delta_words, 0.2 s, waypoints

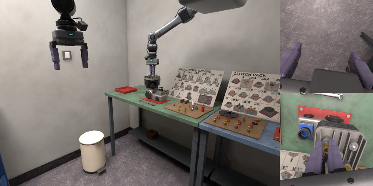R 105 163 1270, 0 100 0, -89 0 46, 12. L -258 41 578, 0 100 0, 70 0 71, 94. Base. Camera 403, 0 25 97, 100 1 0

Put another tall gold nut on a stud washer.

R down 4 close 12 L right 0 B500500500
